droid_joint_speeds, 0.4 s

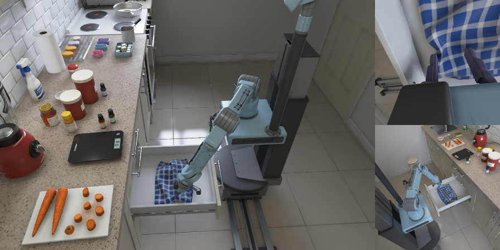R joints -64 76 -21 90 -10 4 69, 479 409 536, 41 0 -91, 1 -100 0, 48. Torso joints 419. Base. Camera 460 1219 1763, -4 -74 -67, -100 5 0

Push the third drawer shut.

[-0.17, -0.50, -0.06, 0.51, 0.01, 0.02, -0.06, 0.00, 0.000, 0.000, 0.000, 0.000]
